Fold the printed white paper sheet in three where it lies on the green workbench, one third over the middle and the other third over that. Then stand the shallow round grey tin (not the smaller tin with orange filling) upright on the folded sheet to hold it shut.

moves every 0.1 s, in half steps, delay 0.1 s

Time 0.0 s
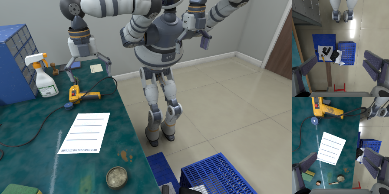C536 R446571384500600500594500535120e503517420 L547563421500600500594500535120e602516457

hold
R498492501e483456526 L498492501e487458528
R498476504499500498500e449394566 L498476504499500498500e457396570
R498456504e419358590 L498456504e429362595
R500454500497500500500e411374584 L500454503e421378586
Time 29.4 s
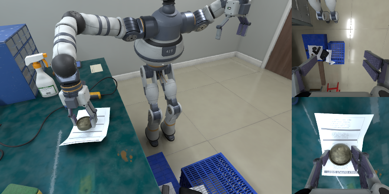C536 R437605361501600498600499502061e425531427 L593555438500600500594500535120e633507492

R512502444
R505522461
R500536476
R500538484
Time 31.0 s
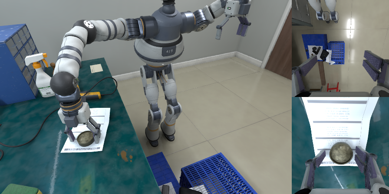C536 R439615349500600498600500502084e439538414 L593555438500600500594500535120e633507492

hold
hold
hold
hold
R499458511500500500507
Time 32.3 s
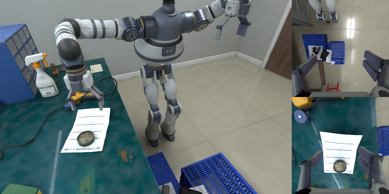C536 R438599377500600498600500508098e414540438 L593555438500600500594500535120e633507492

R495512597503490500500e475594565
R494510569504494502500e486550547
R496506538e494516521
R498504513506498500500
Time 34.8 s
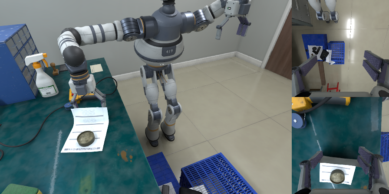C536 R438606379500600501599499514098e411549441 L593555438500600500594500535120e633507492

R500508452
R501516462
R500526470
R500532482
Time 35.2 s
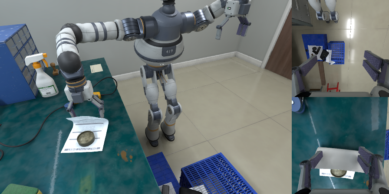C536 R438607370500600501599499514098e417544433 L593555438500600500594500535120e633507492

R501534492
R499530498
R498522501
R500514503
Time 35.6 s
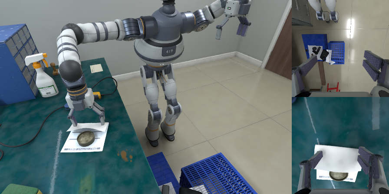C536 R438613367500600501599500514098e419544430 L593555438500600500594500535120e633507492

hold
R500494506
R499484511
R500490521
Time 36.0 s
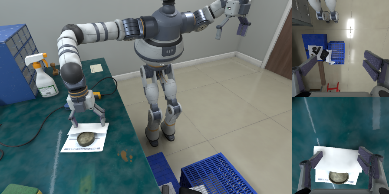C536 R438615368500600500599500514098e418544431 L593555438500600500594500535120e633507492

R501504526
R500518521
R499528514
R495530507
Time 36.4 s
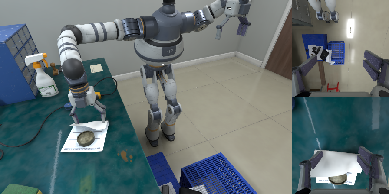C536 R438614371501600499599499514098e416546435 L593555438500600500594500535120e633507492

R494528502
hold
R495510504503500503503
R495496504
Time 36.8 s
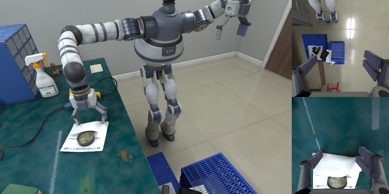C536 R438617372501600499599499515097e416546435 L593555438500600500594500535120e633507492

R495480504501500502490
R496470501500496503490
R499470498501490502490
R499482498501482502490
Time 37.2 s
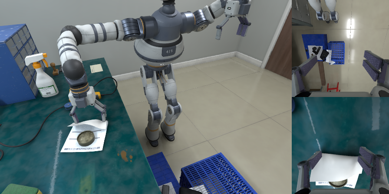C536 R438614373500600499599500515102e415546436 L593555438500600500594500535120e633507492

R499494498500478500490
R497506500500484500460
R500514500500494500460
R500518500500500500460
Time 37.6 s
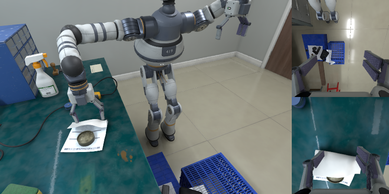C536 R437612372500600500596500527093e415546436 L593555438500600500594500535120e633507492

R500516500500500500460
R498514501500500500490
R500518503501500502490
R497520503501500502495
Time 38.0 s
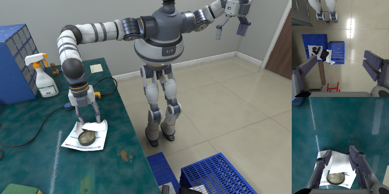C536 R437614372500600499596500528050e415546435 L593555438500600500594500535120e633507492

R497518503
hold
hold
hold
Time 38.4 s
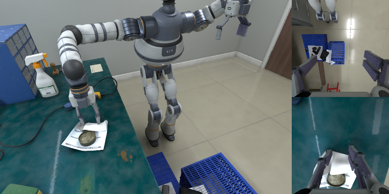C536 R437615372500600499596500528046e415546435 L593555438500600500594500535120e633507492

R497510503503500500500
hold
hold
hold
R498496504503504500506
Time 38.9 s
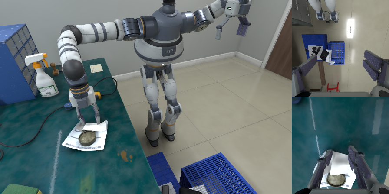C536 R437615372500600499596500528046e415546435 L593555438500600500594500535120e633507492

R500480503503508500516
R500460503500510500500
R503446503500510500539
R501440504500512500500
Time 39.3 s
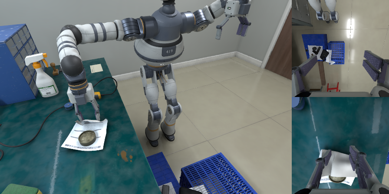C536 R437610373500600499597500523062e415546436 L593555438500600500594500535120e633507492

R502438506501512502524
R501448507501510502500
R501460507503508500500
R500476506
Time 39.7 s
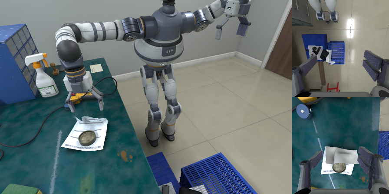C536 R438598374500600499599500516098e414544437 L593555438500600500594500535120e633507492

R500488503500502500500
hold
hold
hold
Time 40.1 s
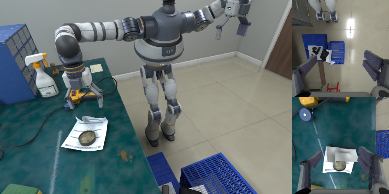C536 R438596374500600499599500515098e414544438 L593555438500600500594500535120e633507492

R505496461499506498495
R511490418496514498490
R514488395493518501500
R514494397491516502484
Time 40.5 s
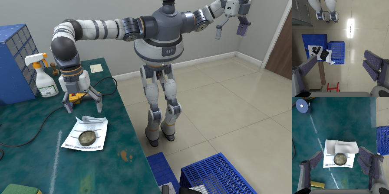C536 R439595364501600499600499509098e418539432 L593555438500600500594500535120e633507492

R511526421493510501500
R506562449494506500496
R500576476
R498568491496500501496
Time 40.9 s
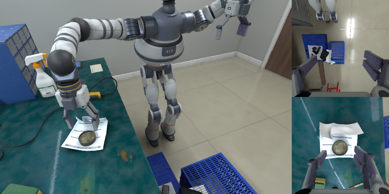C536 R441602351500600496600500502078e431537420 L593555438500600500594500535120e633507492

R499554498
R500544500
R500530500
R500518500
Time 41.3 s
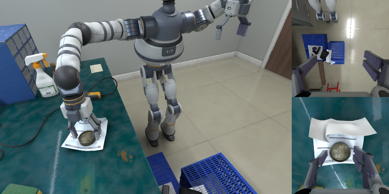C536 R441612350500600495600500502074e432540419 L593555438500600500594500535120e633507492

R500508500
hold
hold
R500500500500500500480
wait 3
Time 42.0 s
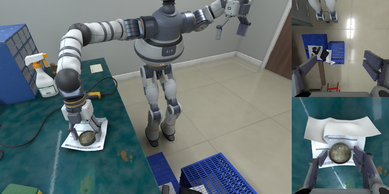C536 R441614350500600495600500502074e432541418 L593555438500600500594500535120e633507492

hold
hold
hold
hold
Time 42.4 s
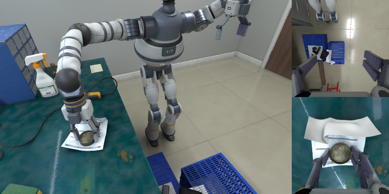C536 R441614350500600495600500502061e432541418 L593555438500600500594500535120e633507492

hold
R500500500500500500490
hold
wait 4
R499490498
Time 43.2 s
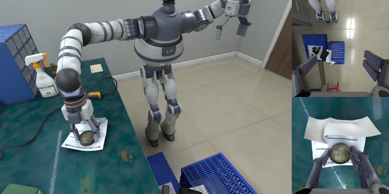C536 R441614350500600495600500502061e432541418 L593555438500600500594500535120e633507492

R499480496
R497478484
R493488477
R494502478
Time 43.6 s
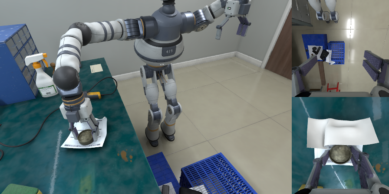C536 R440611349500600495600500502061e433540418 L593555438500600500594500535120e633507492

R497514487
R499516496
R500514497500500500519
hold
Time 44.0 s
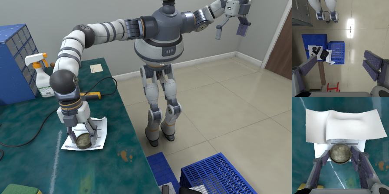C536 R439613346500600495600500502061e436542415 L593555438500600500594500535120e633507492

R500502500
hold
hold
hold
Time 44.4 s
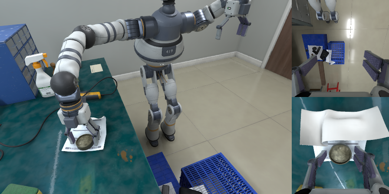C536 R440614346500600495600500502080e437543415 L593555438500600500594500535120e633507492

R500496500500500500504
R500480500
R498460501500500500506e492492507
R498438507
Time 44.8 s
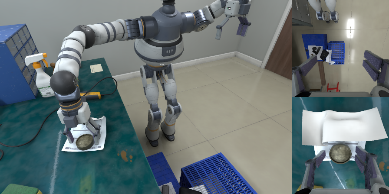C536 R440612346500600495600500502084e436542415 L593555438500600500594500535120e633507492

R500424516
R501422528
R499428538
R498452531
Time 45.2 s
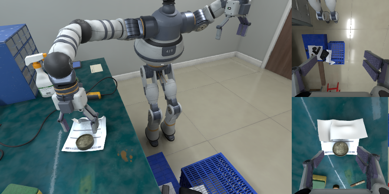C536 R439598349500600494600500502090e432537419 L593555438500600500594500535120e633507492

R500476518
R501492507
hold
hold
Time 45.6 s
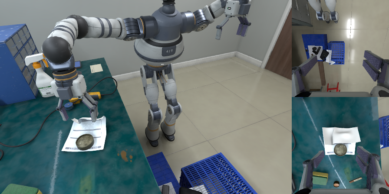C536 R439592353500600494600500502090e428534423 L593555438500600500594500535120e633507492

hold
hold
R501506534503486500500
R499512568506472500497
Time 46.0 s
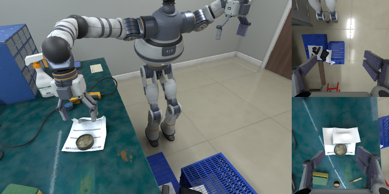C536 R439592353500600495600500503090e429534423 L593555438500600500594500535120e633507492

R497516588507464502500
R496518583508466501500
R498536558507474499500
R497552530506484498500
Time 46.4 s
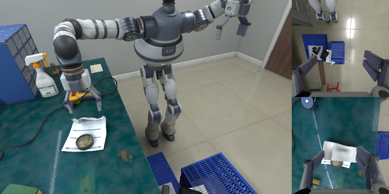C536 R439595369500600498597501525087e418539433 L593555438500600500594500535120e633507492

R499556511504490499500
R500546506503494500504
R501536510
R499532514500500500500
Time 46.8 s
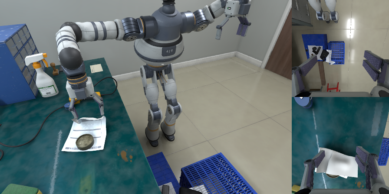C536 R439605372500600500595500531087e416543435 L593555438500600500594500535120e633507492

R499528514499502498500
R499526511500506500507
R500520506500512500500
R500512497500518500504
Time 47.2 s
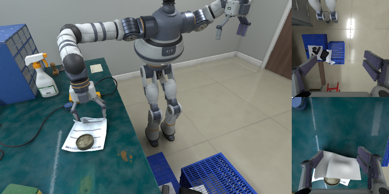C536 R439611374500600500596500529094e414545437 L593555438500600500594500535120e633507492

R501510492500522500500
R502510487500522500503
R502514487500518500500
R501518489500514500500
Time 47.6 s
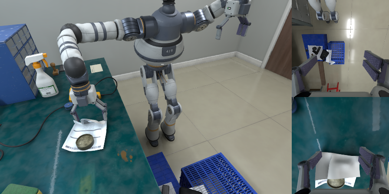C536 R439613372500600500599500515101e416544435 L593555438500600500594500535120e633507492

R501518492499510498500
R498516494499506498505
R497516497
R499514498500500500504
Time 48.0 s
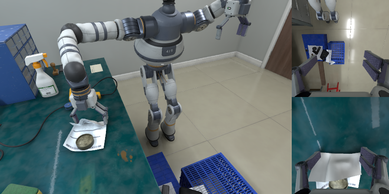C536 R439616371500600500600500508107e417544433 L593555438500600500594500535120e633507492

R500510500
R500508500500502500503
hold
R500506500
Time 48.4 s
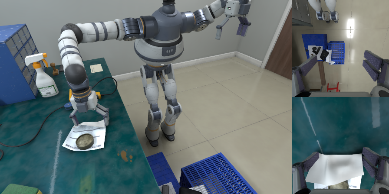C536 R439618371500600500600500508114e417544433 L593555438500600500594500535120e633507492

hold
R498506501
hold
hold
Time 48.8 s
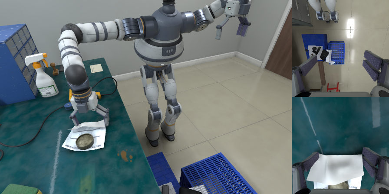C536 R439619371500600500600500508114e417544432 L593555438500600500594500535120e633507492

R500504500
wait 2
R498496501500500500505
R498486501
R498466504
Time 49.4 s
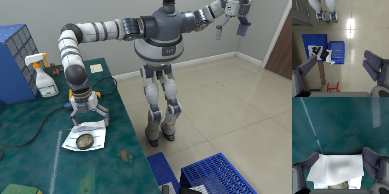C536 R439619371500600500600500508114e417544433 L593555438500600500594500535120e633507492

R499450508500500500497
R502440514
R502440517502502499492
R501456513
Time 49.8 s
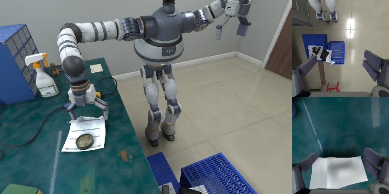C536 R439610372500600499600500508120e415544436 L593555438500600500594500535120e633507492

R499476508
hold
R500498500501500502500
hold
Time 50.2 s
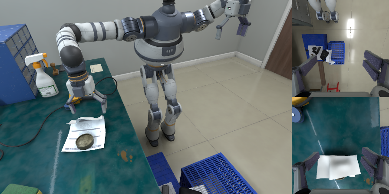C536 R439604374500600500600500507112e414544438 L593555438500600500594500535120e633507492

hold
hold
hold
R489470496500470500465
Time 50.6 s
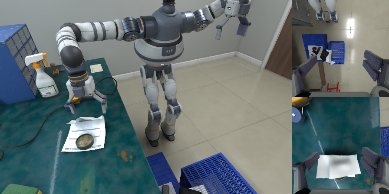C536 R439604374500600500600500507112e414544437 L593555438500600500594500535120e633507492

R478448493500444500500
R481468490500450500500
R491508489500472500500
R498538491
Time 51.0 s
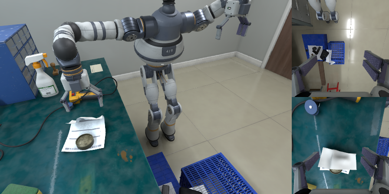C536 R436597373500600500594500533110e414543437 L593555438500600500594500535120e633507492

R500548497
R500546506
R499538511
R499532514
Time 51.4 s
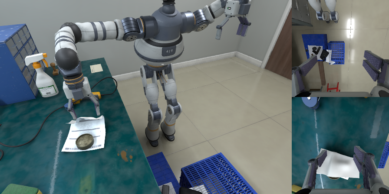C536 R435606372500600500593500537077e415544436 L593555438500600500594500535120e633507492

R501528513500504500500
R501522507500510500503
R503516497500516500500
R503514492500518500500
